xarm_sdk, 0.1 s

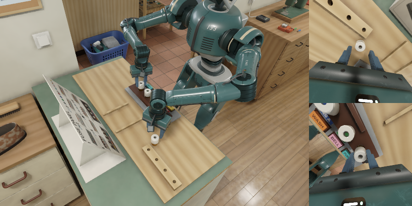R 408 -98 84, 0 -1 -100, 96 -29 0, 35. L 545 219 101, 0 0 -100, 39 -92 0, 51. Base. Camera 910 639 873, -44 -53 -73, -80 59 5
right.set_servo_cartesian([407.7, -97.8, 84.3, -180.0, 0.3, 72.9])
right.set_gripper_position(267)
left.set_servo_cartesian([545.3, 218.9, 101.2, 179.9, 0.1, 23.2])
left.set_gripper_position(397)
base.move(0.0, 0.0, 0.0)

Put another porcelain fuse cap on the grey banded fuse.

right.set_servo_cartesian([407.7, -96.4, 81.3, -179.8, -0.1, 43.5])
right.set_gripper_position(227)
left.set_servo_cartesian([545.8, 219.1, 100.7, 179.9, 0.1, 23.2])
base.move(0.0, 0.1, 0.0)
